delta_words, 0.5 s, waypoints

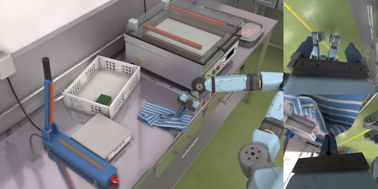R 194 1122 1128, -49 82 -28, 86 43 -26, 3. L -30 1041 435, 0 100 0, -15 0 99, 94. Camera 2071, 1 66 75, 100 -1 0

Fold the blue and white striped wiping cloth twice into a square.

R right 23 down 15 away 13 tipnear 3 ccw 1 tipleft 7 close 3 L right 0
